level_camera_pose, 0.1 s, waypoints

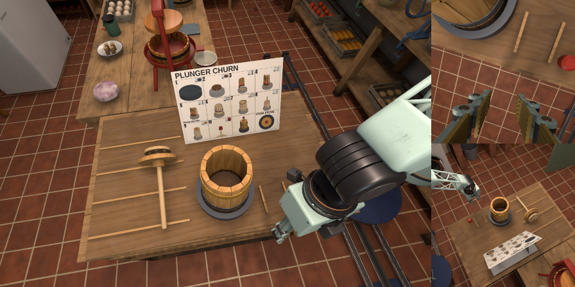R 191 619 74, -4 99 -15, 94 9 32, 46. Camera 1593, -2 86 51, 100 2 0
R548655268496599485594509532046

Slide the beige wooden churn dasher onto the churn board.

R529655265484599504595515528046
